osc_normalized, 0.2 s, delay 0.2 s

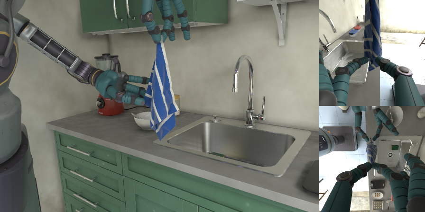R 684 -47 1364, 1 0 -100, 100 -1 1, 0, tips 0 -14 232, 37 125 232, 0 12 236, -37 124 232. L 678 49 1116, 11 -95 -31, -99 -11 0, 22, tips 0 27 232, 37 -164 206, 0 -24 234, -37 -164 207. Camera -82 -665 1332, 75 62 -23, 63 -78 -4

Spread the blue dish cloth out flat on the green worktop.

[0.000, 0.000, 0.000, 0.000, 0.000, 0.000, 1.00, 0.000, 0.000, 0.000, 0.000, 0.000, 0.000, 0.000, 0.000, 0.000, 0.000, 0.000, 0.000, 0.000, 0.000, 0.000, 0.000, 0.000, 0.000, 0.84, 0.000, -0.027, 0.000, 0.000, 0.000, 0.000, 0.000, 0.023, -0.001, 0.000, 0.000, 0.000]
